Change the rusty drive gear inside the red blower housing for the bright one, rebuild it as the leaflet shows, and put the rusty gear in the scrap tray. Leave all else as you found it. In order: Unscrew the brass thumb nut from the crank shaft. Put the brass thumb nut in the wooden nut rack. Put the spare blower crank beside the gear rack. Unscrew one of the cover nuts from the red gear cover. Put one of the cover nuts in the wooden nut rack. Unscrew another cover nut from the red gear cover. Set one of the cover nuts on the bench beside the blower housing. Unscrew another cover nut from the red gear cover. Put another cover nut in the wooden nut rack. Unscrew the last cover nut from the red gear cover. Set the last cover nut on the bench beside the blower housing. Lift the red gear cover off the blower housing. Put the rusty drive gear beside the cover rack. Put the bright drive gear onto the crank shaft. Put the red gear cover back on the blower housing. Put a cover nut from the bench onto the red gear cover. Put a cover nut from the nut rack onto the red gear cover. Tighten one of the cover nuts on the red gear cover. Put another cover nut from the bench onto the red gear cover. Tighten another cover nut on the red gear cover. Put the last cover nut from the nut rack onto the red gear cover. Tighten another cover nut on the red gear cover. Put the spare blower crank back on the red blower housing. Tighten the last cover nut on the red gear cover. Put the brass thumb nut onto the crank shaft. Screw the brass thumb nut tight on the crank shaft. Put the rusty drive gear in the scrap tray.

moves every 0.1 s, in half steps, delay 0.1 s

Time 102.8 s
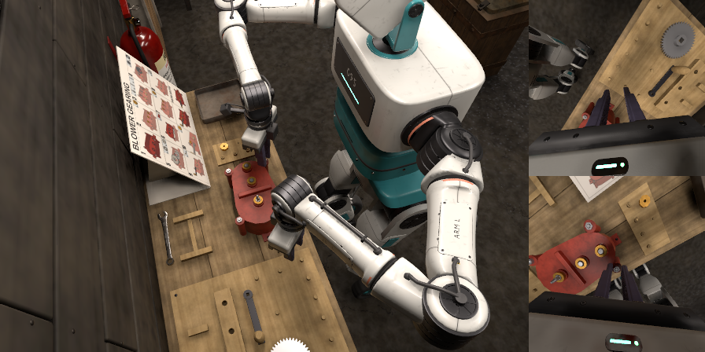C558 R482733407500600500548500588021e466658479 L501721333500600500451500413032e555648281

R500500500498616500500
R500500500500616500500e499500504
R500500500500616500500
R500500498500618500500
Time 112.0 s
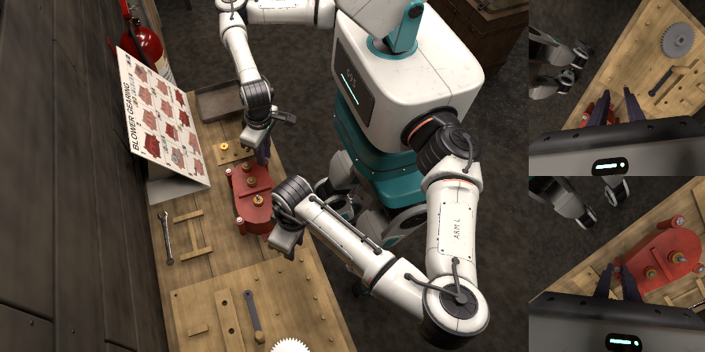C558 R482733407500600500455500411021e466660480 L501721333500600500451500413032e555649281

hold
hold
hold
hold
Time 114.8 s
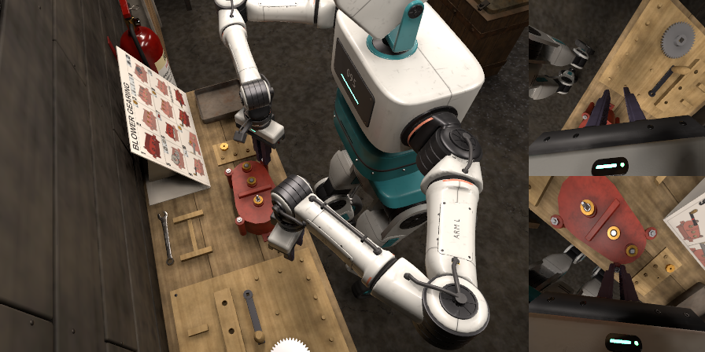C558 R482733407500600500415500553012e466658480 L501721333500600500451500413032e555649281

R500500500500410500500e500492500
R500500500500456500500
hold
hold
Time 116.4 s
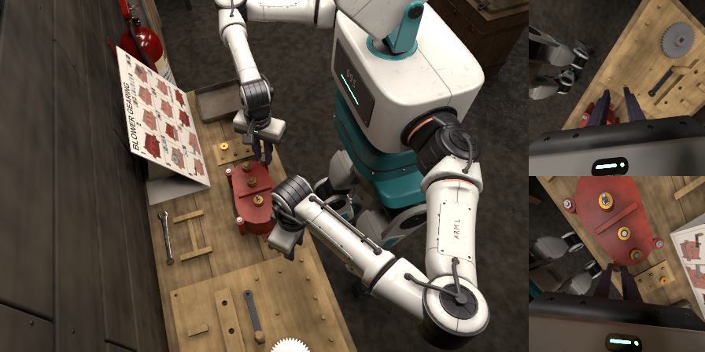C558 R482733407500600500413500549021e466657479 L501721333500600500451500413032e555649281

R500500500500616500500
R500500500500614500500e500496500
R500500500500614500500
R500500500500614500500
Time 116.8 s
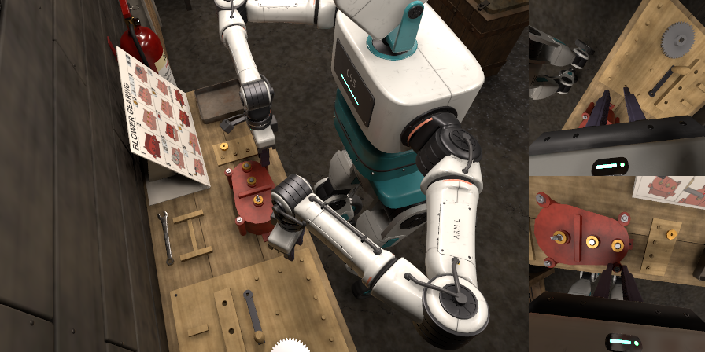C558 R482733407500600500481500598021e466658479 L501721333500600500451500413032e555649281

R500500500500616500500
R500500500500616500500
R500500500500614500500
R500500500500614500500e500498500
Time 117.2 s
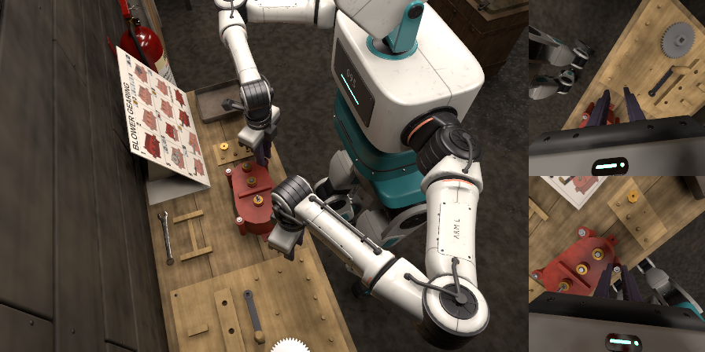C558 R482733407500600500563500577021e466658479 L501722333500600500451500413032e555649281

R500500500500616500500
R500500500500616500500
R500500500500614500500
R500500500500614500500
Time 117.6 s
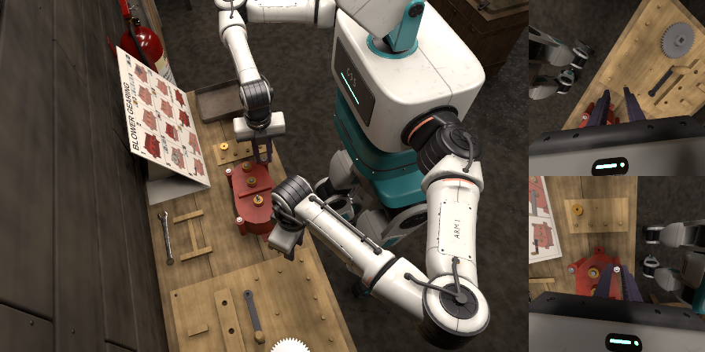C558 R482733407500600500600500501021e466658480 L501722333500600500451500413032e555648281

R502500500500616500500e498498500
R500500500500616502500
R500500500500614502500
R500500500500614500500
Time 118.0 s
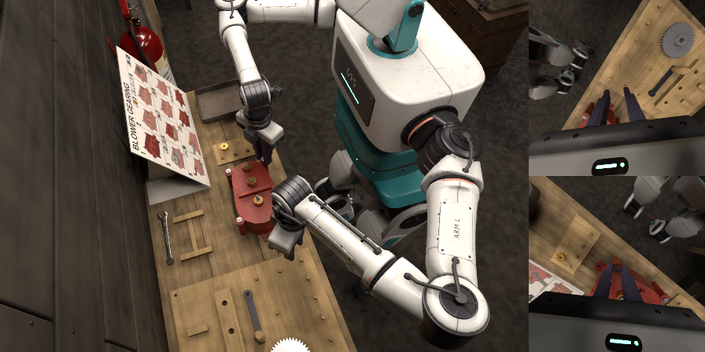C558 R482733407500600500565500424021e466659480 L501722333500600500451500413032e555648281

R500500500500616500500e498500500
R500500500500616500500
R500500500500606500500
R500500500500566500500
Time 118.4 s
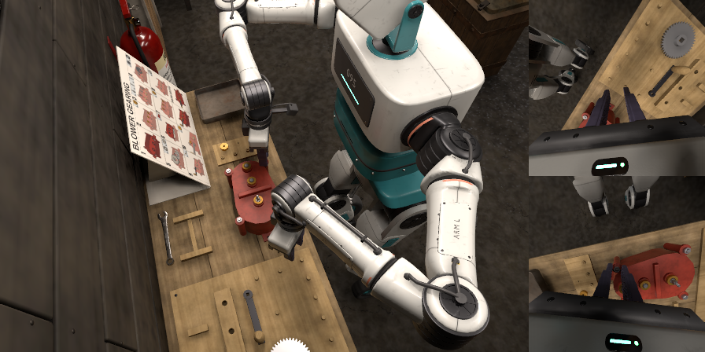C558 R482733407500600500484500401021e466659480 L501722333500600500451500413032e555649281

R500500500500524500500
hold
hold
R500500500500498500479
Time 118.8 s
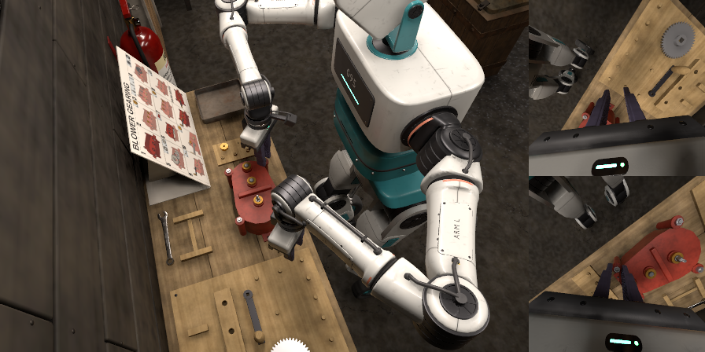C558 R482733407500600500455500411021e466660480 L501721333500600500451500413032e555649281

hold
hold
hold
hold
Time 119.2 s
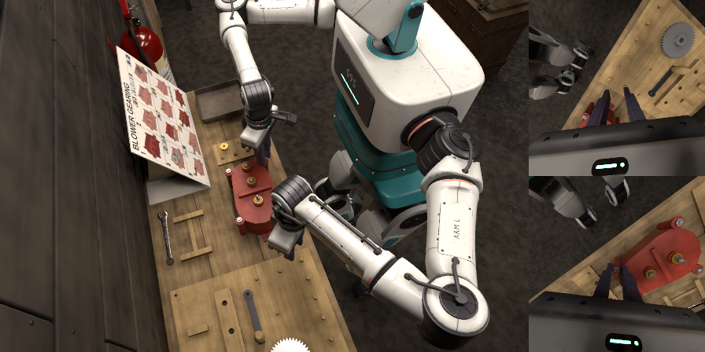C558 R482733407500600500456500410013e466660480 L501722333500600500451500413032e555649281

hold
R500500500500492500500
R500500500500452500500
R500500500500410500500
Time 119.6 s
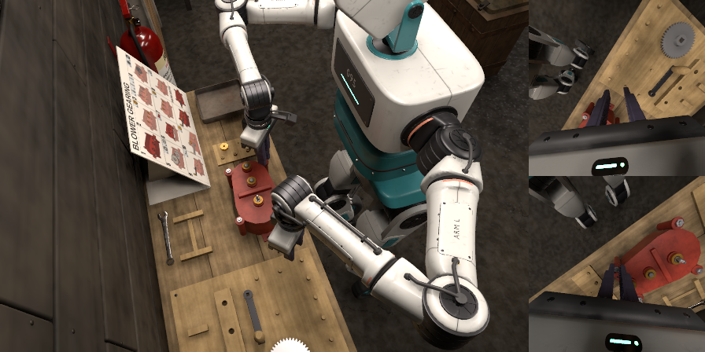C558 R482733407500600500458500409012e466660480 L501722333500600500451500413032e555649281

R500500500500390500500e498492498
R500500500500386500500
R500500500500384500500
R500500500500384500500
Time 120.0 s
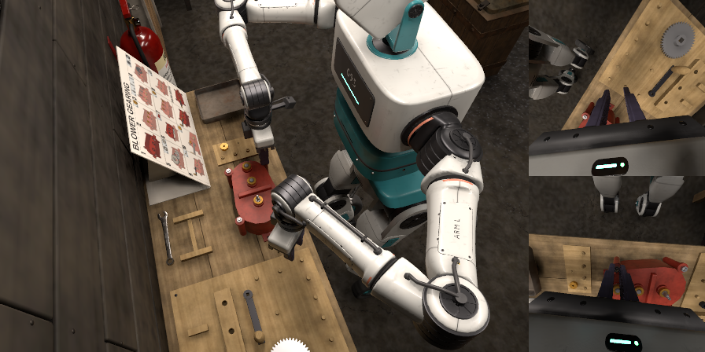C558 R482733407500600500533500405012e466659480 L501721333500600500451500413032e555649281

R500500500500384500500
R500500500500386500500
R500500500500386500500
R500500500500384500500e500490498
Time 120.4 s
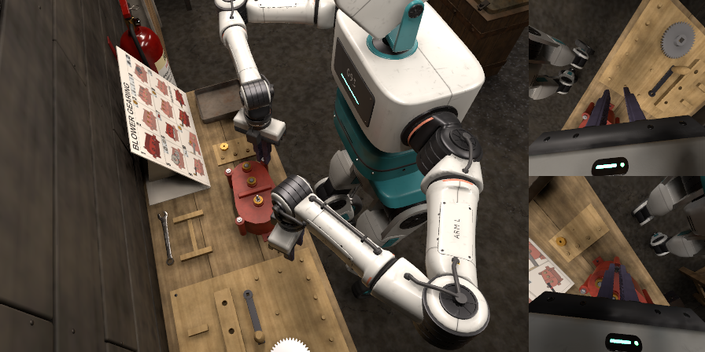C558 R482733407500600500593500464012e466659480 L501722333500600500451500413032e555649281

R500500500500384500500
R500500500500384500500
R500500500500386500500
R500500500500386500500
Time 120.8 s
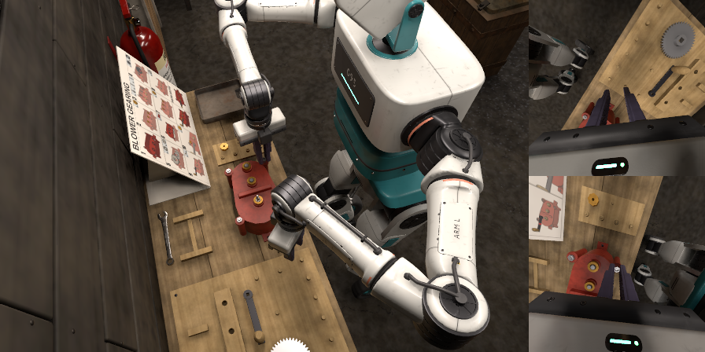C558 R482732407500600500587500549012e466658480 L501722333500600500451500413032e555649281

R502500500500384500500
R502500500500384500500
R502500500500384500500
R502500500500386500500
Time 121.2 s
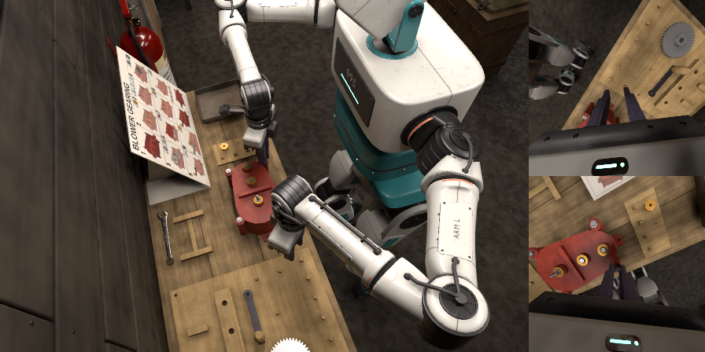C558 R482732407500600500518500598012e466658480 L501722333500600500451500413032e555649281

R502500500500386500500e501492496
R502500500502384500500
R502500500502384500500
R502500500500384498500
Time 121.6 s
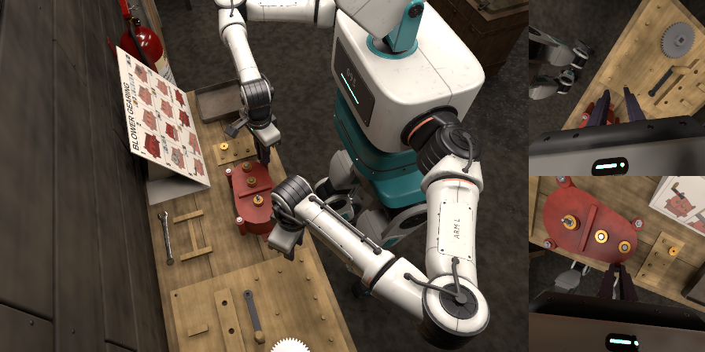C558 R482732406500600500437500577012e466657480 L501721333500600500451500413032e555648281

R502500500500386498500
R502500502500394500500
R500500502500432500500
hold
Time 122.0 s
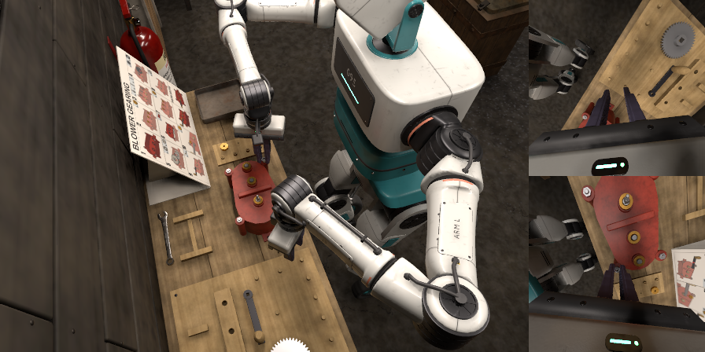C558 R482732406500600500400500504012e466657480 L501722333500600500451500413032e555648281

hold
hold
R500500502500500500514
R500500502500500500509
hold
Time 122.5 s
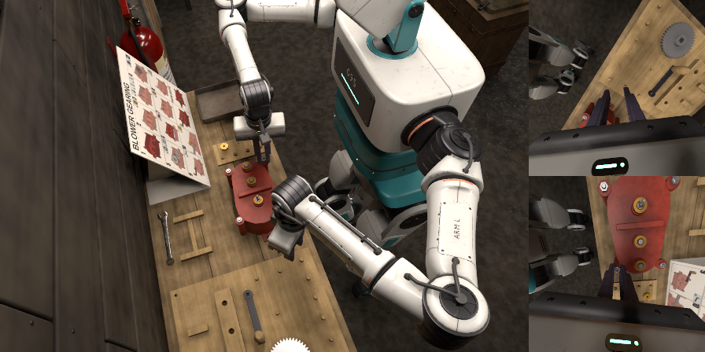C558 R482732406500600500400500493012e466657480 L501722333500600500451500413032e555648281

R500500500
hold
hold
R500500500500526500500
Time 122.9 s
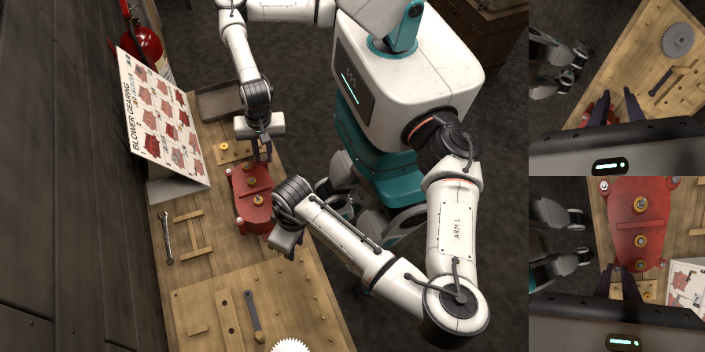C558 R482732407500600500400500493021e466657480 L501722333500600500451500413032e555648281

R500500500500572500500
R500500500500604500500e501494496
R500500500500614500500
R500498500500616500500
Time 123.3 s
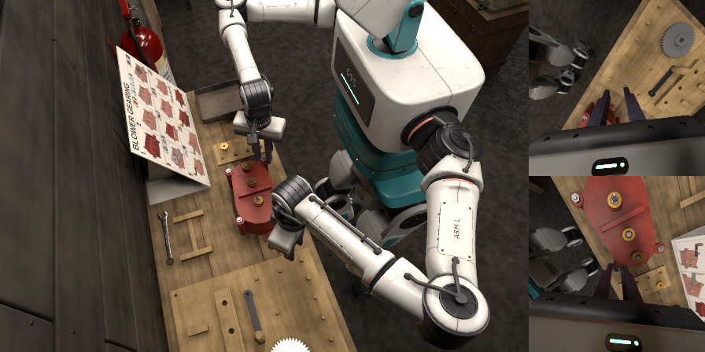C558 R482732407500600500408500538021e466657480 L501722333500600500451500413032e555649281

R500500500500616500500
R500500500500614500500
R500500500500614500500
R500500500500616500500e500498502
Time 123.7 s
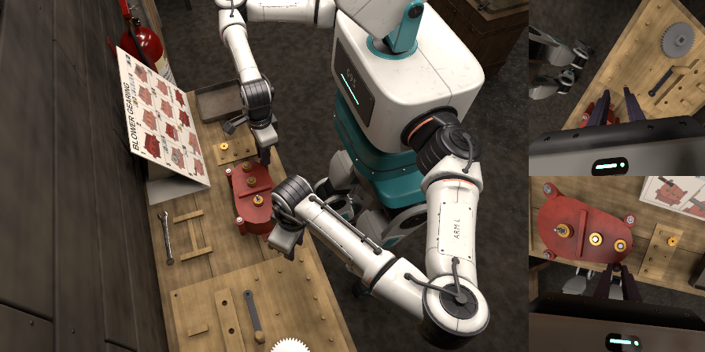C558 R482732407500600500470500595021e466658480 L501721333500600500451500413032e555649281

R500500500500616500500
R500500500500614500500
R500500498498614500500
R500500500498616500500e500500502
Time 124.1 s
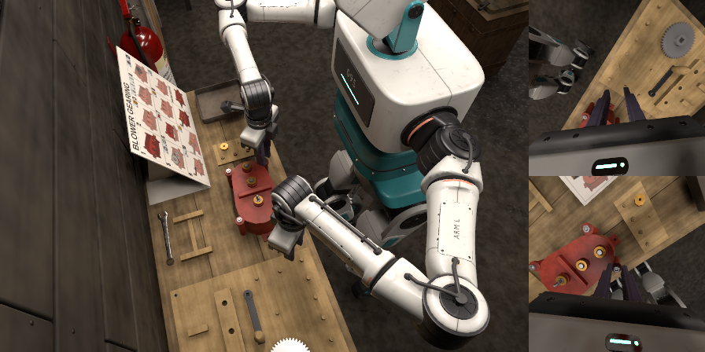C558 R482732407500600500554500584021e466658479 L501722333500600500451500413032e555649281

R500500500500616500500
R500502500500614500500
R500502500500614500500e500500500 Le500502502
R500498500500616500500
